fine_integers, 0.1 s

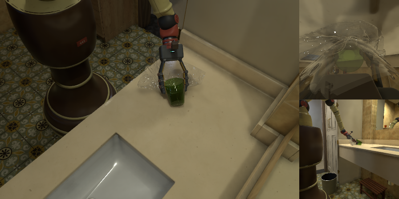R 719 62 819, 59 -50 -63, 63 78 -3, 81. Camera 1045 -508 1623, -37 46 -81, 75 66 3
71873,6182,81924,7482,21574,-3909,8110

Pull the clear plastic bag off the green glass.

71788,6115,81151,7498,21674,-3898,10106
